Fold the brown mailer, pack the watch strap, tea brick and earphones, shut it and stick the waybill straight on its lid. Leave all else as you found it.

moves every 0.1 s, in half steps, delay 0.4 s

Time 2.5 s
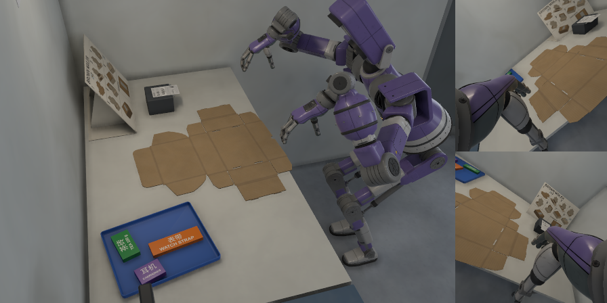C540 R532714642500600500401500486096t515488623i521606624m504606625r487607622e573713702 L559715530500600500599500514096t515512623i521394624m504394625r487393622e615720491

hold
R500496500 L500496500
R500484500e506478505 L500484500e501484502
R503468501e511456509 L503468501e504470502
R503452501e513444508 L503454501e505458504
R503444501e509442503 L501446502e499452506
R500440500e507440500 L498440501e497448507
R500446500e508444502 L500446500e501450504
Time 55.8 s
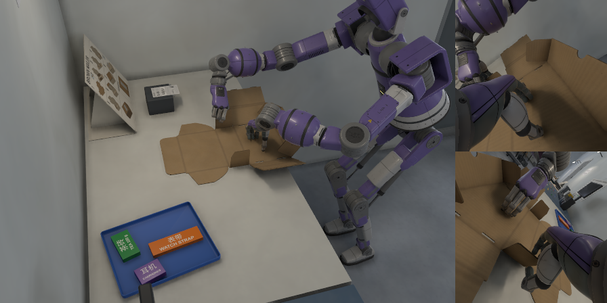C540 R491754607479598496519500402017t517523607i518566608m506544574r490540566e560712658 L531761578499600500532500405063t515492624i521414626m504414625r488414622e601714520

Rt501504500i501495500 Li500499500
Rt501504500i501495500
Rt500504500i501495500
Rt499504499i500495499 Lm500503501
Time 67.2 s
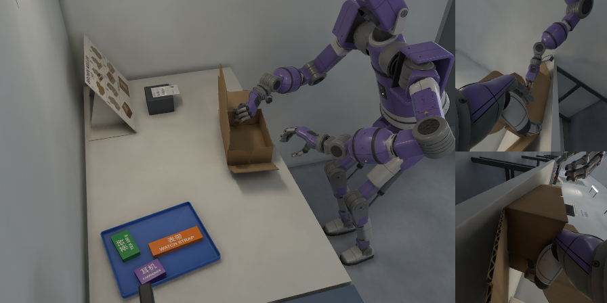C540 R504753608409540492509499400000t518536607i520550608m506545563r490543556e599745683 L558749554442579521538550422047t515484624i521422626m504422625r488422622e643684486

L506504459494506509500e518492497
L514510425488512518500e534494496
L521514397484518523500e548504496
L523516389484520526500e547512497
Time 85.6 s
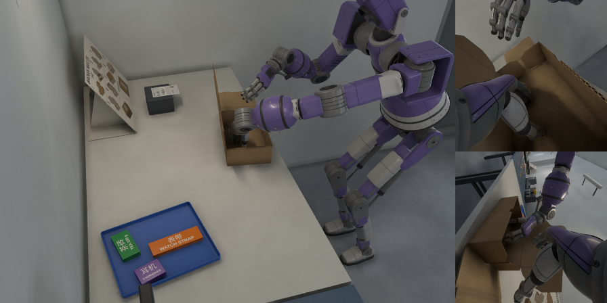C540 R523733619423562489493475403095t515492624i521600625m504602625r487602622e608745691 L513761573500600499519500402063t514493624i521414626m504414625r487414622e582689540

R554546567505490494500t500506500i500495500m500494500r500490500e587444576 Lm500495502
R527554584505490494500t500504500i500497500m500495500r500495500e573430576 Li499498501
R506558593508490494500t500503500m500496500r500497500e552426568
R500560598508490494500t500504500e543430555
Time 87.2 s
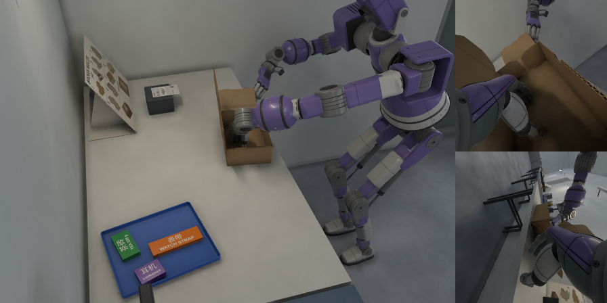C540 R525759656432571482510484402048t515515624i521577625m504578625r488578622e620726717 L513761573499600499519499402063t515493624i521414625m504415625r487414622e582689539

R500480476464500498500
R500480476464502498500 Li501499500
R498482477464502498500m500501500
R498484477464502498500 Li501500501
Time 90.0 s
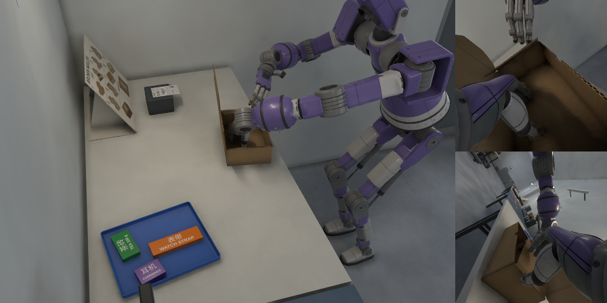C540 R528740610454580462509461408049t515515624i522580626m504578625r488578622e592727703 L513761573499600499519499402064t515493624i521414626m504414625r487414622e582689540

R494510495524498486500i500498499 Lm500493502
R494506495524498486500i500497499
R494506495525498487500
R494506495525498487500i499497500
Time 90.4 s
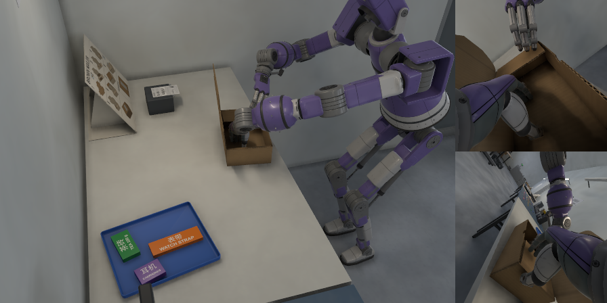C540 R528743609462588472509473404049t515515624i522581626m504578625r487578622e586726700 L513761573499600499519499402064t515493624i521414626m504414625r487414622e582689540

R494512495522498480500 Li499502499m499492502
R494524495517498471500i499497500
R492534496510498466500i500498500
R493540497509498467500 Li500499500
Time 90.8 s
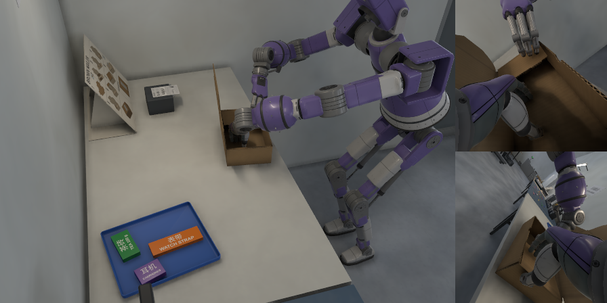C540 R527745608472595489509491401048t515515624i522579625m504578625r487578622e577722692 L513761573499600499519499402064t515493624i521414626m504414625r487414622e582689540

R493536500507500475500t500501500
R495534506510500490500m501500500 Li501498501
R496526508512500499500i501500500
Ri501501501
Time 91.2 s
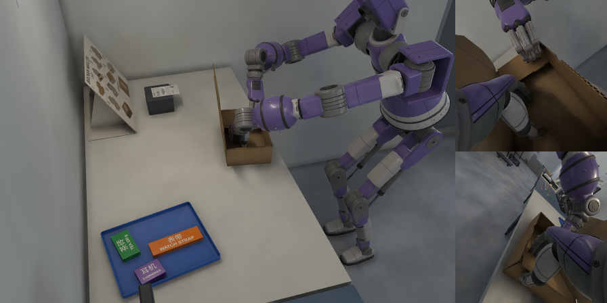C540 R527750608492600498510499400047t515515624i520577625m504578625r487578622e571721684 L513761573499600499519499402063t515493624i520416625m504414625r487414622e582689539

hold
hold
R500512507504500499500t500505500i499499500r500495500
R501522512507500500500
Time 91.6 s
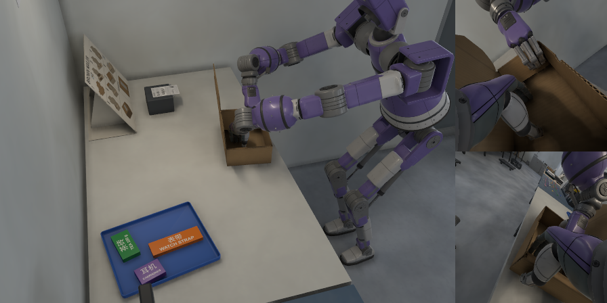C540 R527755609499600505510505401047t515516624i521577625m504578625r487578622e571721682 L513761573499600499519499402064t515493624i521414625m504414625r487414622e582689539

R500528510507500500500t500505500r500495500
R499524506506500501500t500505499i500494499m500498500r500499500 Lm499493502
R498516501t500504499i500495499r500499500
R498508501503500501500t500505499i500494499m500496500r500499500
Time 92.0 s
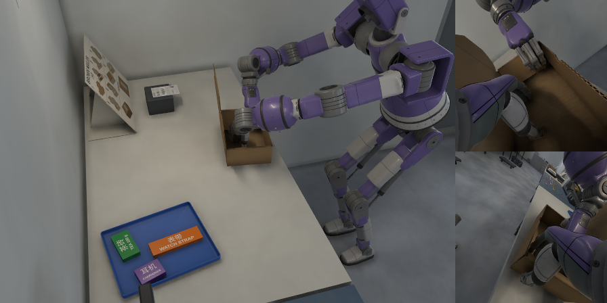C540 R527756609499600506510506401046t515517624i521578626m504578625r487578622e571721682 L513761573499600499519499402064t515493624i521414626m504414625r487414622e582689539

hold
R497502499t500503500i500496500r500499500
Rt500503500i500496500m500498500r500499500
Ri500496500m500498500
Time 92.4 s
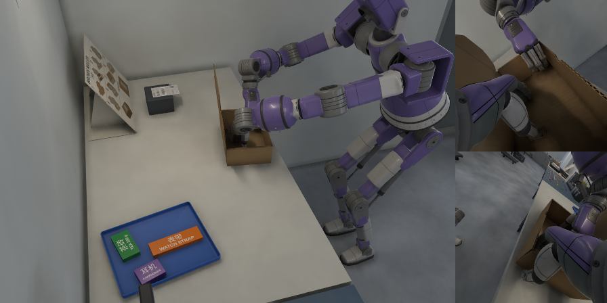C540 R528760611498599510510510401037t516523624i521574625m504576625r487574622e571722683 L513761573499600499519499402064t515493624i521414626m504414625r487414622e582689539

R498502504494500499500t500502500i500495500m500497500r500499500 Lm499494502
R497502509487500499500t500503499i500495499r500499500 Li500500499
R496502512482500498500t500505499i500494499m500497499
R496502512478500496500t500506499i500493499m500496499r500498500
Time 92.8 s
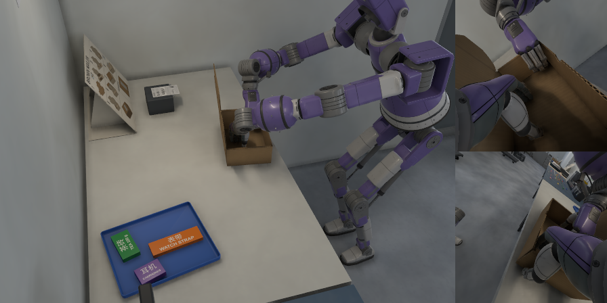C540 R528760611498599511510511401031t516527623i521572625m504573625r488573622e571722682 L513761573499600499519499402064t515493624i521414626m504414625r487414622e582689539

R495500511475500495500t500506499i500492499
R495500511473500497500t501506499i500491498m500495499 Li500500501
R495500511473502497500t501507499i500489498m500494499r500497499
R497502509479502498500t501508498 Lm499495502
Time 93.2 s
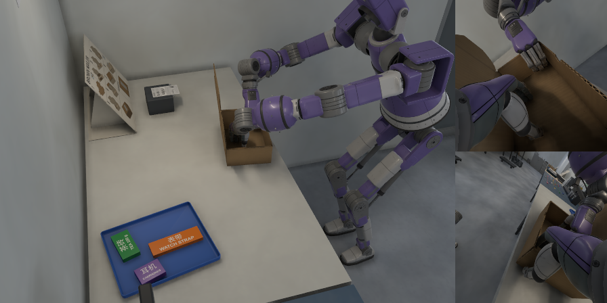C540 R528760611499600503510503401028t516529623i521572625m504572626r488572622e573723685 L513761573499600499519500402064t515493624i521414625m504413625r487414622e582689539

R497502507487500499500t501510497i500489497m500494498 Lm499496502
Rt501511497i499487497m500493498
Rt501512497 Lm499497502
Rt502513496i499486497m500492498
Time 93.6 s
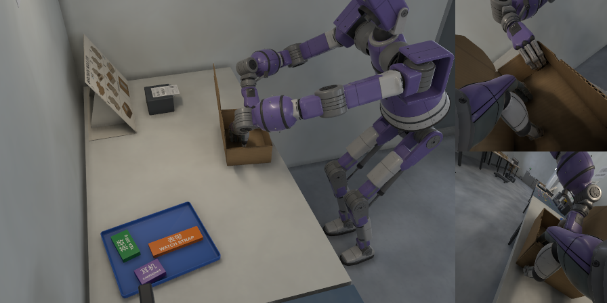C540 R527760612502599483510483402024t516532623i521570626m504571626r487571622e578726689 L513761573499600499519500402064t515493624i521414625m504412625r487414622e582689539

Rt502514496r500497500
Rt502515495i500485496m500492498
Rt502516495r500497500 Lm499497502
Rt502518494i500485496m500492498r500497499 Lm499498502
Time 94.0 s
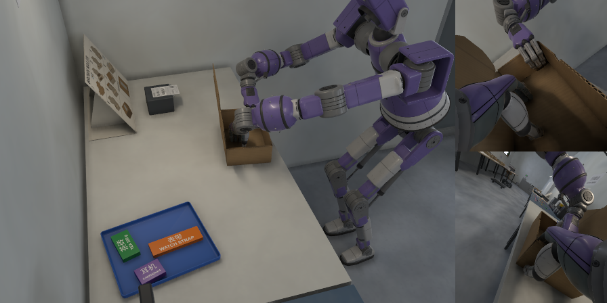C540 R527760612502598480510480403022t515533623i521569626m504570625r487570621e579727689 L513761573499600499519500402064t515493624i521414626m504412625r487414622e582689539

Rt502519493i499484495m500492497r500497499
Rt502520492i499484495m500492497r500497499
Rt503521492i499484495m500492497
Rt503522492i499484495
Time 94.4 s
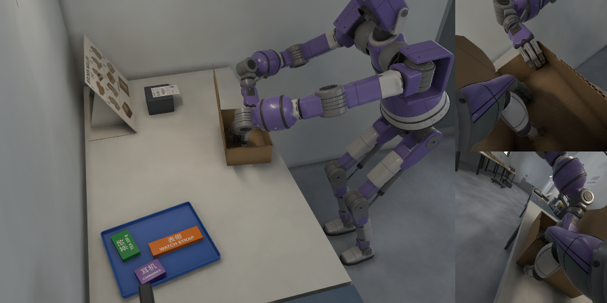C540 R527760613501598480510480403019t515534623i521567626m504568625r487568621e579726689 L513761573499600499519500402064t515493624i521414626m504413625r487414622e582689540

R497500499497500499500t503523491i499484495r501498500 Lm500498501
R497500499494500499500t503524490i499484495m500493498 Li500499499
R497500499492500498500t503525489i500483494m500492498r500498500
Rt504526488r500498500 Lm500499502
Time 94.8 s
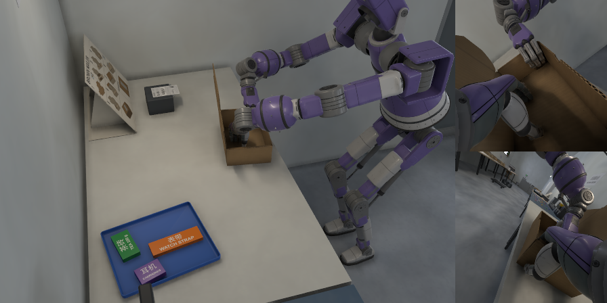C540 R527760613502598480510480403014t515536623i521564625m504565625r487566621e579726689 L513761573499600499519500402064t515493624i521415626m504413625r487414622e582689540

Rt504527488i500484494m501493498r500498500 Li500499500
R498498494t504526487i499485494r500498500
Rt504528486i499484493m501494498r500497500
Rt504528485i499482492m500493497 Li500500501
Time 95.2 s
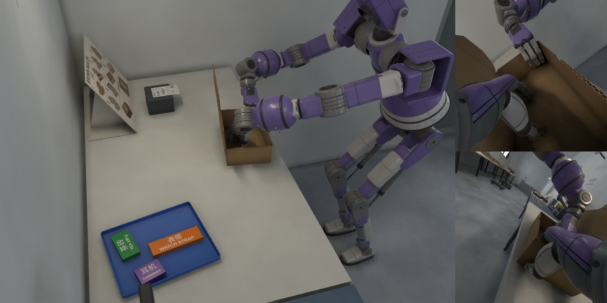C540 R527760614502597476510476403006t515539622i521559624m504560624r488564621e580727690 L512761573499600499519499402064t515493624i521415625m504413625r487414622e582689540

Rt504529484r500497499
R498498494504500499500t503528486i498482493r500497499
R499500491516500501500t502522489i498485494m500495498r500498500 Lm499497502
R500502490524500503500t502518492i498488496m500496499r500499500
R498504490528500502500t502516494i500490497m500498500
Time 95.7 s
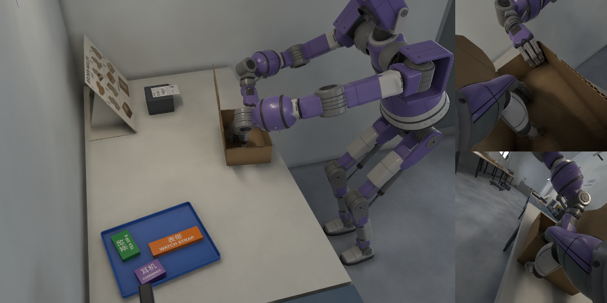C540 R527760614502597476510476403004t516540622i522558624m504559624r488561621e579727690 L512761573499600499519499402063t515493624i521414625m504414625r487414622e582689540

R499506488531500503500t501514495i499492497 Lm500497502
R499510488534500503500t501513496i500493498m500499500 Li500501500
R499510491531500503500t501512496i500494498
R498510494520500501500i500495499m500501500
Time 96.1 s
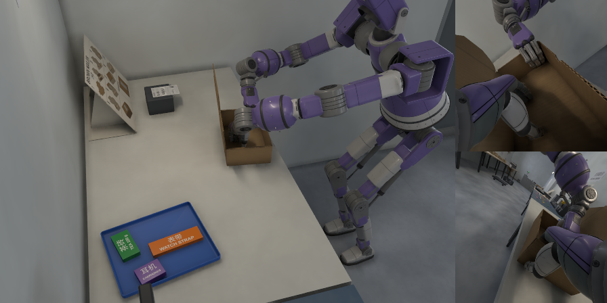C540 R527760613501599488510488401004t516539622i521558625m504559624r488560621e576725688 L512761573499600499519499402064t515493624i521414626m504414625r487414622e582689540

R498510497t501512496i500496499 L503518498495502496500i501501500
hold
Rt500512495
Rt500507498i500497499
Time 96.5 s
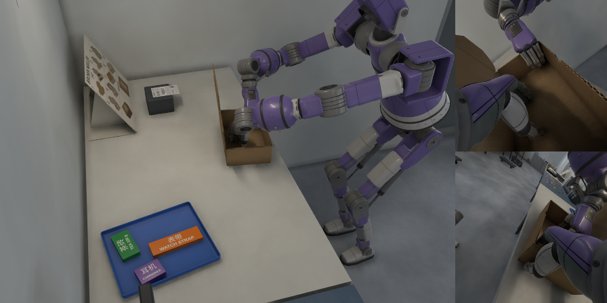C540 R527760613499600509510509401005t516538623i521557624m504559625r488560621e572722683 L512761573499600499520499402064t515493624i521414626m504414625r487414622e582689540

Rt500501500i500499500
Rt500499500i500501500m500501500r500501500
Rt500499500i500502500m500502500r500502500 Lm501496502
Rt500498500i500503500m500503500r500503500 Li500501500
Rt500498500i500504500m500503500r500504500
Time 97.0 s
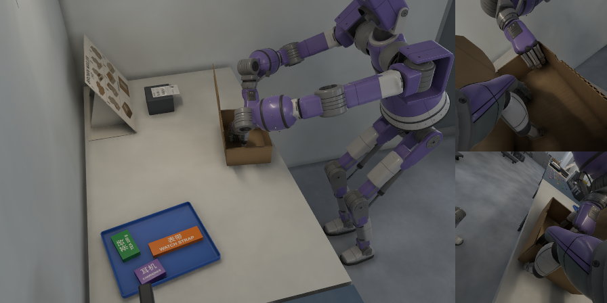C540 R527760613499599510510510401006t516538623i521558625m504560625r488560621e572722683 L512761573499600499519499402063t515493624i521414625m504414625r487414622e582689540

Rt500492500i500510501m500507501r500506500
Ri500511501m500508501r500505501 Li499501500
Ri500512501m500509501
Rt499497500i500510501m500507501 Lm500496501
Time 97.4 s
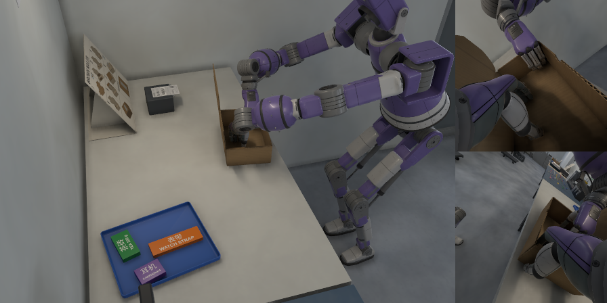C540 R527761613499599510510511401010t516535624i521558624m504562624r488562621e572722683 L512761573499600499519499402063t515493624i522414625m504414625r487414622e582689540

R499504498498500501500i499509501m500506501
R497500499496500501500t499499501i499507502
R494486499493500500500
R493458500494500499500i500503501m500499500
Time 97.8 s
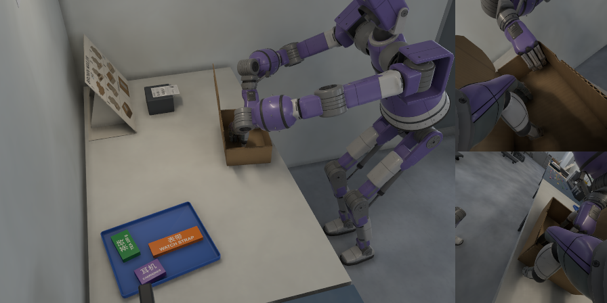C540 R527761613499599510510510401023t516528624i521565624m504567624r488567621e572722683 L512761573499600499519499402063t515493624i521414625m504414625r487414622e582689540

R493434500i501497500m500496500 Li500501500
R490426500497500499500i501494500m500495500
R489434498i501494499
R493444500
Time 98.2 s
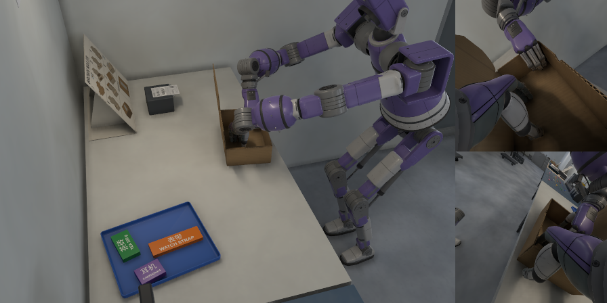C540 R527760613499600507510508401032t515526624i520573626m504573625r488568622e572722684 L512761573499600499519499402064t515493624i521414625m504414625r487414622e582689540

R495458503
R489466512
R484480519 Lm501496502
R483504521
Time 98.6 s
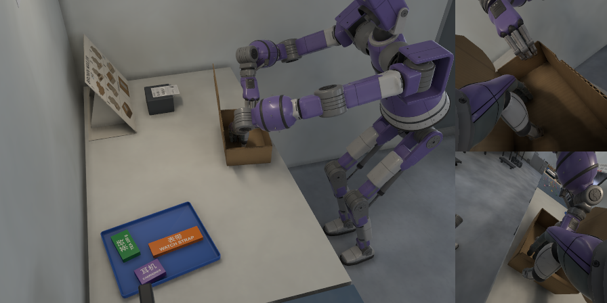C540 R525744613499600505510505401027t515526625i521568626m504568625r488568622e568716684 L512761573499600499519499402064t515493624i521414625m504414625r487414622e582689540

R488520518
R494524509
R497520502
R498520501
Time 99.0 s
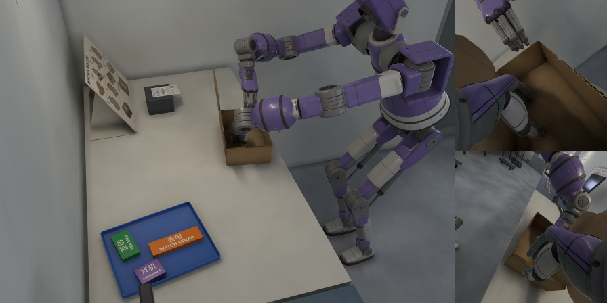C540 R523738615499600505510505401026t515526625i521567625m504568625r488568622e567714684 L512761573499600499519499402064t515493624i521414625m504414625r487414622e582689540

R497526502
R496530505i499502502
R497534507i499503502m500502501 Li500502500
R496538508i499504502m500503501
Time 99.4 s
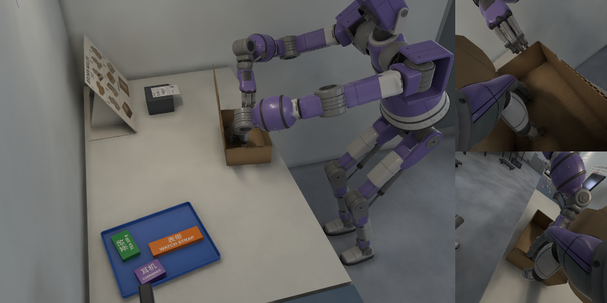C540 R522741617499600505510505401026t515526625i522566625m504567625r488568622e568715685 L512761573499600499519499402064t515493624i521414625m504414625r487414622e582689540

R496540508i499505502m500503501 Lm501497502
Ri499506502m500504501
Ri499507503m499504502 Lm501498502
Rm499504502
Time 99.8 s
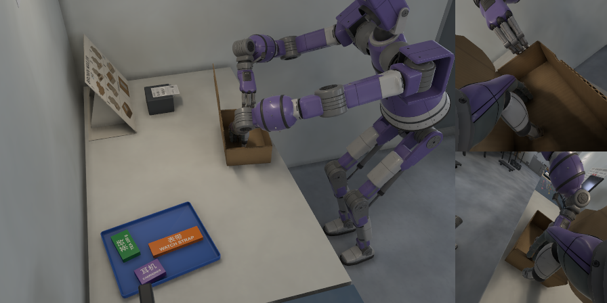C540 R522742616499600503510503401024t515526625i521564624m504566624r488568622e568715685 L513761573499600499519499402064t515493624i521414625m504413625r487414622e582689540

Ri499508503m499504502
R496528508507502503500t500495500i499514503m500509502r500505500 L503506498496502498500t500495500i500506500m501504501r500505500
R498506508504504509500t500491500i499519502m500515502r500509500 L504480499496504501500t500490500m500510500r500510500
R504488502500504517500i500521501m500515501e511496529 L504454502496504505500i500505500m501511500r500505500e506442469
R513482484496504522500i500519500m500508500 L501432502498502508500t500496500i500505500m500506499r500505500
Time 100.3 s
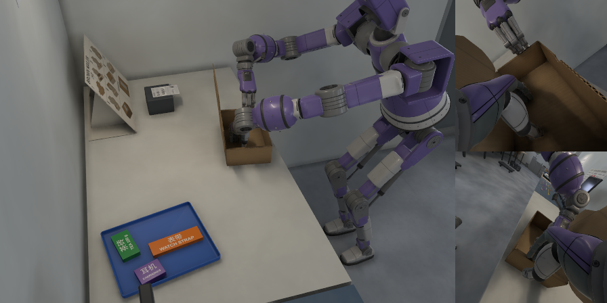C540 R523742616499600502510502401024t515526625i521564625m504567625r488568622e568715685 L513761573499600499519499402063t515493624i521415625m504414625r487414622e582690540

R519490475495504521500i501499499m500498499r500501500 L506426498498502508500t500502500i500501500m500501500
R516522477496504515500i501492499m500495499 L508426497498504508500t501492499i500506500m500503499
R506550488497502507500i500490499m500495499 L510436493500504507500t500499500i500501500m500501500
R501562497498500504500 L515444487501504509500t501492499i500505499m500503499
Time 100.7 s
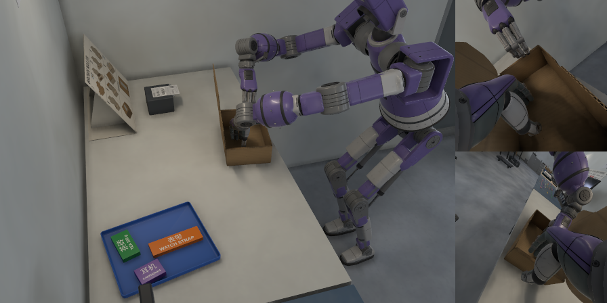C540 R523740616490599501508502400050t515518625i520585626m504582626r488576622e570715690 L513753573495600497518498402046t515484625i521421625m504423626r487421622e583680534

R500550500i500498500 L523458474501502509500t500502500i500499500m500499500
R500528500 L531478461501502509500
L539496451500502507500
L543506446501502504500
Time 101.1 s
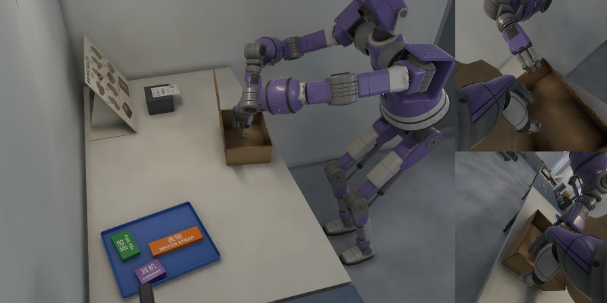C540 R525747613483598499506500400044t515517625i521576625m504577625r488576622e574720691 L515740572489599497515499401041t515481624i521425625m504425625r487423622e587669527

L543504446499502503500
L544504445
L538512449
L530534462
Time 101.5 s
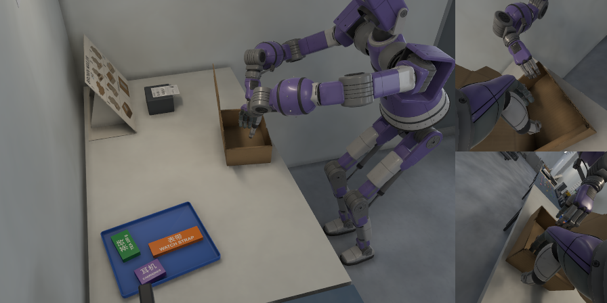C540 R525751613482598499506500400044t515517625i521576625m504576625r488576622e575721691 L522737562483599498514500401043t515482624i521424625m504424625r487423622e595665515

L518556480502500499500
L507566493
L501558497
L500532500
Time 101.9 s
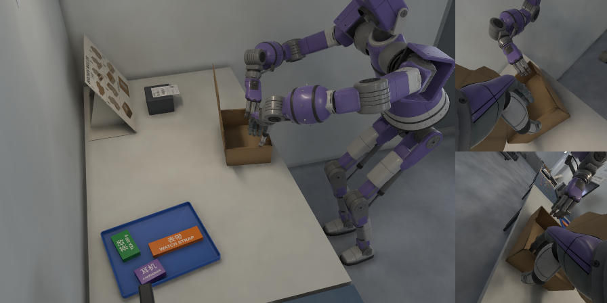C540 R525750613482598499506500400044t515517625i521576625m504576625r488576622e575721691 L530740553482598498514500401043t515482624i521424625m504424625r487423622e602666507

L500510500
hold
hold
hold
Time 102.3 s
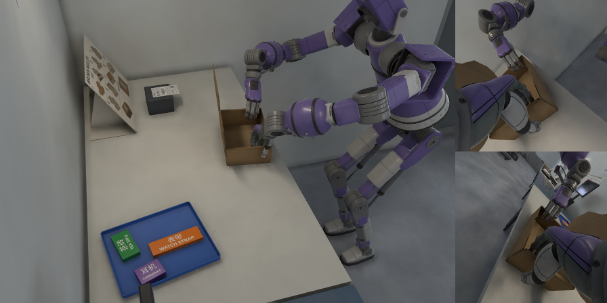C540 R525750613482598499506500400044t515517625i521576625m504576625r488576622e575721691 L530750552483598498514501401043t515482624i521424625m504424625r487423622e602671507

hold
R503500501
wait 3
Rt500505500i500495500m500495500r500495500 Lt500495500i500505500m500504500r500506500
hold
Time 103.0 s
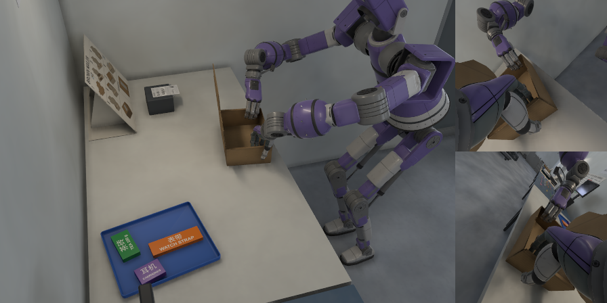C540 R525750613482598499506500400044t515517625i521576625m504576625r488576622e575721691 L531751552483598498514501401043t515482624i521424625m504424625r487423622e602672507

Rt500505500i500495500m500495500r500495500 Lm500504500r500506499
Rt500505500i500495500m500495500r500495500 Lt500497500i500505500m500504500r500506500
Rt500505500i500495500m500495500r500495500 Lt500497500m500504500r500506500
Rt500505500i500495500m500495500r500495500 Lt500497500i500505500m500504500r500505500
Rt500505500i500495500m500495500r500495500 Lt500496500i500505500m500504500r500506500
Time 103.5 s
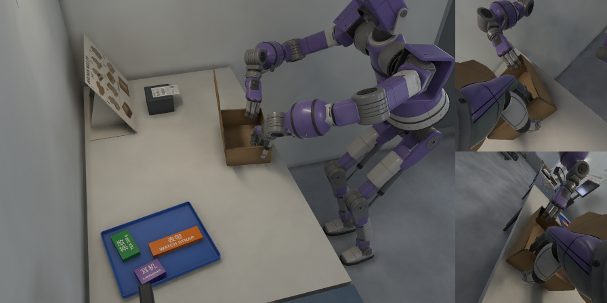C540 R525750613482598499506500400035t515522625i521571625m504571625r488571622e575721691 L530750552483598498514501401034t515478624i521429625m504428625r487429622e602672507

Rt500506500i500495500m500495500r500495500 Lt500496500i500505500m500504500r500506500
Rt500506500i500495500m500495500r500495500 Lt500496500i500505500m500504500r500505500
Rt500506500i500495500m500495500r500495500 Lt500496500i500505500m500504500r500506500
Rt500506500i500495500m500495500r500495500 Lt500496500i500505500m500504500r500506500
